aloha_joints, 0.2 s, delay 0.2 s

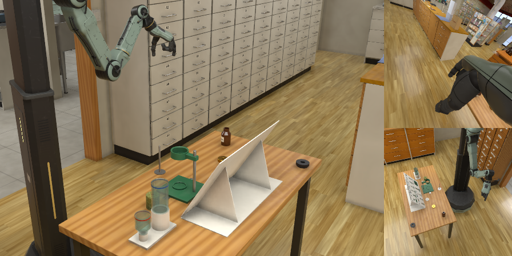R joints -24 23 118 -22 -106 42, 623 182 372, 9 19 -98, 89 -45 0, 60, tips 20 1 149, 20 108 150, 8 53 90, -14 48 80. Torso joints 780. Base. Camera -514 -1782 884, 52 77 -38, 83 -55 2
[-0.414, 0.397, 2.053, -0.376, -1.847, 0.732, 0.52, 0.020, 0.001, 0.149, 0.020, 0.108, 0.150, 0.008, 0.053, 0.090, -0.014, 0.048, 0.080, 0.780, 0.000, 0.000, 0.000]

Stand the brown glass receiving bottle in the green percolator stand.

[-0.251, 0.237, 2.086, -0.337, -1.674, 0.887, 0.37, 0.020, 0.016, 0.149, 0.020, 0.097, 0.150, 0.008, 0.053, 0.090, -0.014, 0.048, 0.081, 0.780, 0.000, 0.000, 0.001]
